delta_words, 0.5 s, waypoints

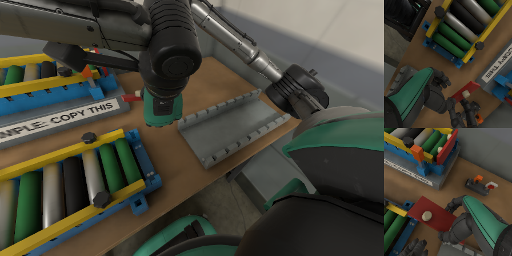R -84 263 349, -1 86 -51, -48 44 76, 54, tips 15 10 124, 23 79 126, 7 79 125, -10 43 56, -22 42 51. L -80 231 270, -29 46 84, -5 -89 46, 35, tips 15 -23 124, 21 -72 125, 4 -73 125, -13 -72 122, -28 -74 109. Base. Head -32 42. Camera 1245, 7 77 64, 100 -9 0

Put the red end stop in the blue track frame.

R up 1 near 1 tipaway 0 close 15t502531494i499484498m500486496r500500500l501499501 L left 9 down 11 away 24 tipnear 2 ccw 1 tipright 3 close 1t500500501i500501500m500502501r500501500l500501500
